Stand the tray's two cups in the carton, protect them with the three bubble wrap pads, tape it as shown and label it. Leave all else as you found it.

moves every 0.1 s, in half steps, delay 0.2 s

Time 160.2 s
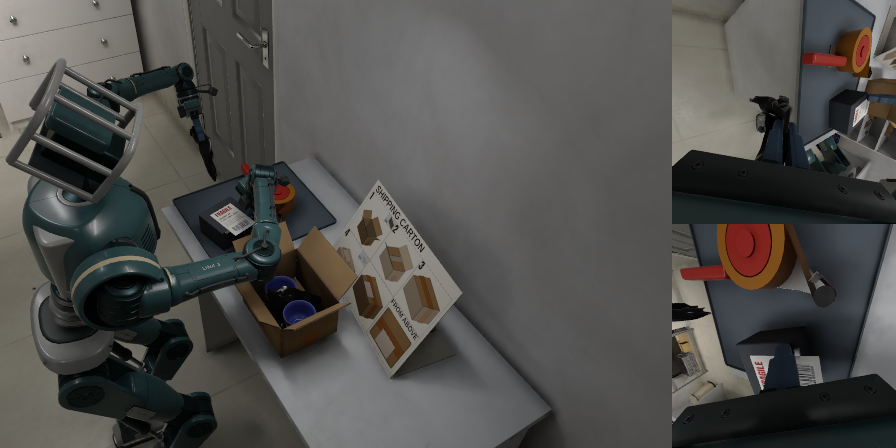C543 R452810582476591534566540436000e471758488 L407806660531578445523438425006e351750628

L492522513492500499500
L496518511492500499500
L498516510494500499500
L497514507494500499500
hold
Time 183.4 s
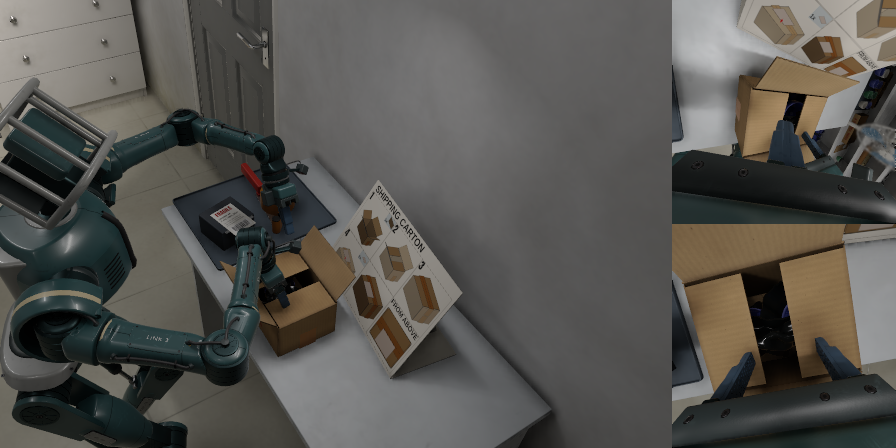C543 R479800499523596513553499415084e461747417 L491775531522590461546456423000e416743592

L581510524524500513500e560472402
L567526518520498509500
L544560508513498506500
L514580496507500505500
L475556480501502508500
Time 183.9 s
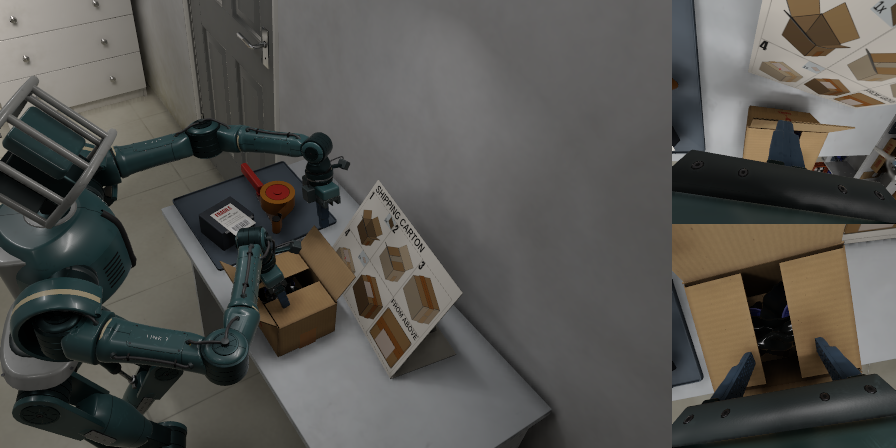C543 R479799499523596514553499415084e461747417 L509780536510597479550477417000e431738568

L446516464497502509500
L428504454494504511500
L429506458490504516500e485508535
L434516461489504520500
L444524466487506522500
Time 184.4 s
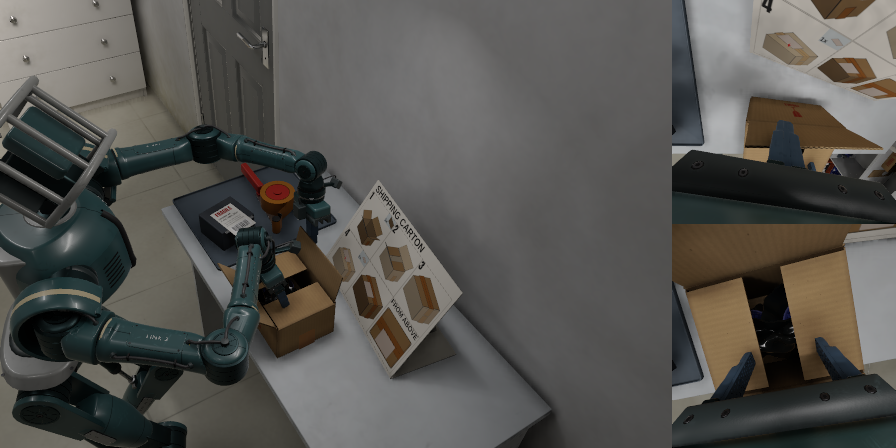C543 R479800499523596514553499415084e461747417 L496786528501597476551479416000e429742574

L458538474485506522500
L471548482487506522500
L484554490491504518500
L498548498496502511500
L505532503
